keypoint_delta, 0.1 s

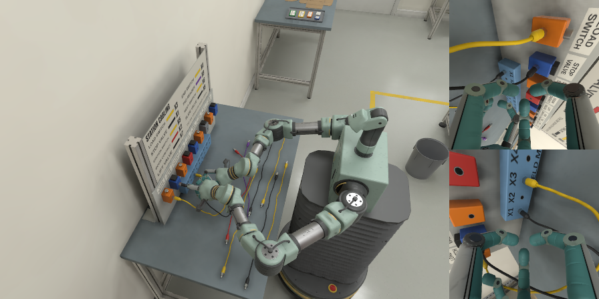R -129 1192 841, -81 58 4, 49 71 -51, 20, tips 0 -18 132, 16 9 132, -16 9 132. L -171 1116 780, -66 50 56, -72 -63 -29, 20, tips 0 19 132, 15 -9 132, -15 -8 132. Base. Camera 1299, -3 75 67, 100 3 0

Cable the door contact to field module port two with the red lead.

R539440501522537495537532487t500500501i501501500m500500500 L535482498502531471513530474t500500500i501499500m500500500 B500500500
